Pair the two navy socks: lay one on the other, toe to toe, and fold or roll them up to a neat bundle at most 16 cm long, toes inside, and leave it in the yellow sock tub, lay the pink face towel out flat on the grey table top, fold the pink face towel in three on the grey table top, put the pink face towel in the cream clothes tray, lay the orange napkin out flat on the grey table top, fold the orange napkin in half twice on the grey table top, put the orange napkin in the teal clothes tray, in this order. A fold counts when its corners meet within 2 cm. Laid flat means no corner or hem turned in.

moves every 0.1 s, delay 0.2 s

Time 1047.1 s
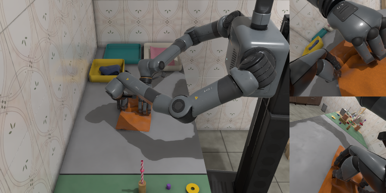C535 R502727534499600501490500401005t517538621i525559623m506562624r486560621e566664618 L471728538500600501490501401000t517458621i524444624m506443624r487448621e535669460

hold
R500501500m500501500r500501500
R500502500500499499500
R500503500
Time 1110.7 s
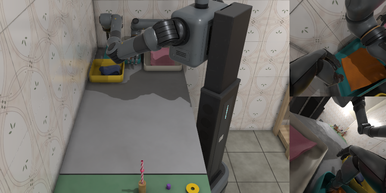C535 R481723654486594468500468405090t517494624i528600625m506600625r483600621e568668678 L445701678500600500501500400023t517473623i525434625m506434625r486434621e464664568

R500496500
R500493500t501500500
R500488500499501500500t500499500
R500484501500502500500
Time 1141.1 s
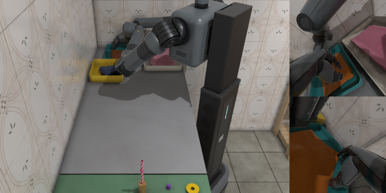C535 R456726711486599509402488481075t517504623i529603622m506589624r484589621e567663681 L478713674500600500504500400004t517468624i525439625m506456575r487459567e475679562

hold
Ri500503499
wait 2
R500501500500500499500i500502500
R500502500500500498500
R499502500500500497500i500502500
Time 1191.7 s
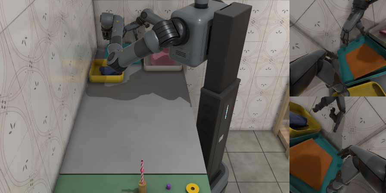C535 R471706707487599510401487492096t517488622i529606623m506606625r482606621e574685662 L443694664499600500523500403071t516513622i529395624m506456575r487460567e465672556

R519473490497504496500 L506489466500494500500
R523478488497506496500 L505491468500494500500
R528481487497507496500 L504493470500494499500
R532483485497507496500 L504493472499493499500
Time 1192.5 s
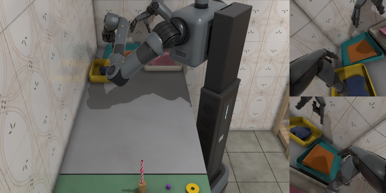C535 R495687696498600504401497510096t517487622i529606623m506607625r482607621e584690659 L447687637499600500541500409071t516513622i529395624m506456575r487460567e468677534

R538497488498507497500 L502497471500494500500
R539498489499507498500e522509483 L502497470499494500500
R540499490499507499500 L502498468499494500500
R540500490499507500500 L502498468500494499500
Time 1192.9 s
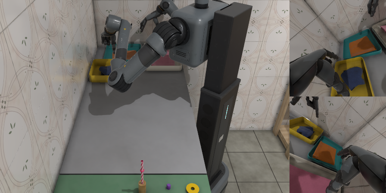C535 R511685691501600501402501522096t517487622i529606623m506607625r482607621e594694653 L448685625499600500549501413071t516513622i529395624m506456575r487460567e471678523

R538501490499506499500 L502499470500495499500
R531501492500505499500 L501499476499496500500
R524500495500504499500e505506480 L500499481499496500500
R521499497500504500500e467513461 L500500483499497500500
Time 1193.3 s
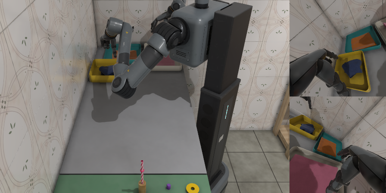C535 R529685687501600501405501531096t517487622i529606623m506607625r482607621e605697645 L449685611499600500557501417071t516513622i529395624m506456575r487460567e476679513

R518499498500503500500e433512445 L500501484499497500500
R514501496500502499500e427502449 L500500487500498500500
R508501495499501498500e454496471 L500500492
hold
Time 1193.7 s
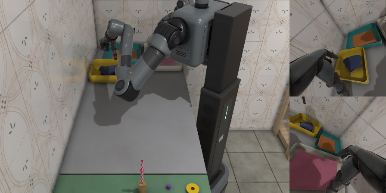C535 R536685686500600501406500535096t517487622i529606623m506607625r482607621e584700625 L449685605499600500560500420071t516513622i529395624m506456575r487460567e479679507

hold
R500501502
hold
hold
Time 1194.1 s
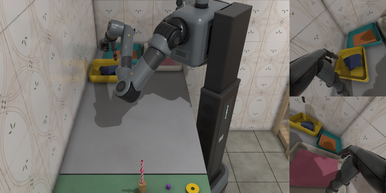C535 R537685686502600500407501536096t517487622i529606623m506607625r482607621e580700623 L450685605499600500559500420071t516513622i529395624m506456575r487460567e480679507

R498499499 L499500499
L499500500
hold
R500501500
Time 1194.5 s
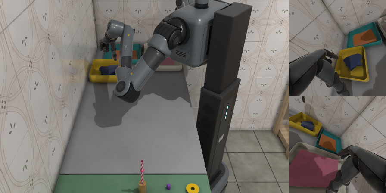C535 R536685686502600500407502536096t517487622i529606623m506607625r482607621e580699623 L449685605500600500559500420071t516513622i529395624m506456575r487460567e480679507

hold
hold
hold
hold
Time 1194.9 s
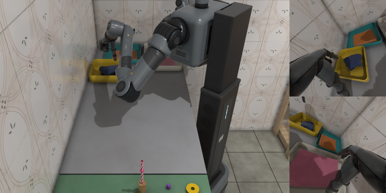C535 R536685686502600500407502536096t517487622i529606623m506607625r482607621e580700623 L449685605500600500559500420071t516513622i529395624m506456575r487460567e480679507

hold
hold
hold
hold
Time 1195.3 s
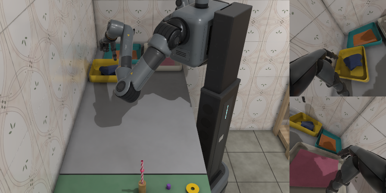C535 R536685686502600500407502536096t517487622i529606623m506607625r482607621e580700623 L449685605500600500559500420071t516513622i529395624m506456575r487460567e480679507

hold
hold
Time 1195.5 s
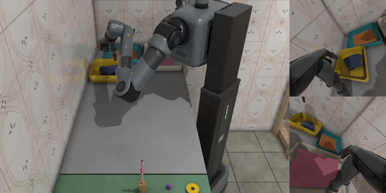C535 R536685686502600500407502536096t517487622i529606623m506607625r482607621e580700623 L449685605500600500559500420071t516513622i529395624m506456575r487460567e480679507

hold
hold
hold
hold
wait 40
done
